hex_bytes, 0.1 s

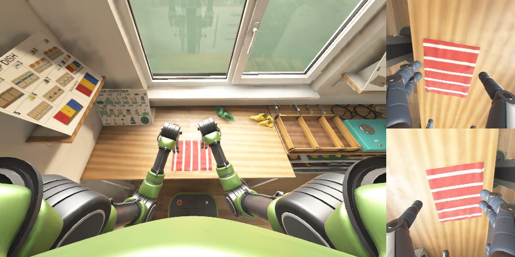R 71 746 384, 0 100 -8, -4 -8 -100, 109, tips 0 -64 145, 12 63 146, -12 62 146. L -105 747 358, 0 100 -8, -3 8 100, 110, tips 0 64 146, 12 -63 147, -12 -63 147. Base. Head 0 58. Camera 1704, 0 85 53, 100 0 0

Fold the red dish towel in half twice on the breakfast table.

8008008008008008002018008008008008008008008008008008008008008008001FC800800800800800800800800800800800800800800
